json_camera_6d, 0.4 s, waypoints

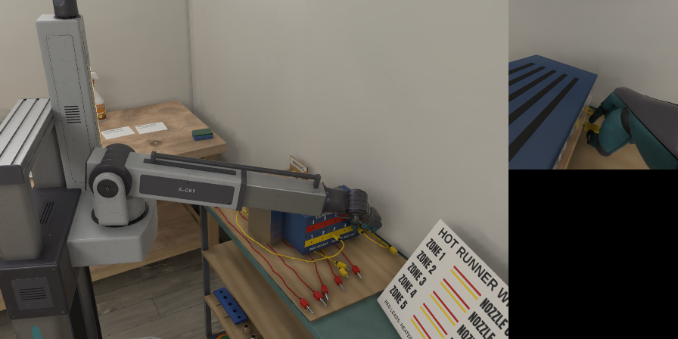R 345 191 1673, -21 62 75, 88 -20 42, 0, tips 9 36 120, 16 63 122, 7 33 70, -8 29 65, -17 31 56. Base. Camera 1884, 1 -88 -48
{"arm": {"position": [0.345, 0.191, 1.673], "rotation": [-0.413, -0.755, 0.509, 0.885, -0.201, 0.420], "gripper": 0.000, "thumb": [0.009, 0.036, 0.120], "index": [0.016, 0.063, 0.122], "middle": [0.007, 0.033, 0.070], "ring": [-0.008, 0.029, 0.065], "little": [-0.017, 0.031, 0.056]}, "base": [0.000, 0.000, 0.000]}

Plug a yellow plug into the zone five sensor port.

{"arm": {"position": [0.345, 0.191, 1.673], "rotation": [-0.413, -0.755, 0.509, 0.885, -0.202, 0.420], "gripper": 0.008, "thumb": [0.014, 0.028, 0.122], "index": [0.015, 0.067, 0.123], "middle": [0.007, 0.035, 0.082], "ring": [-0.009, 0.030, 0.075], "little": [-0.018, 0.032, 0.068]}, "base": [0.000, 0.000, 0.000]}
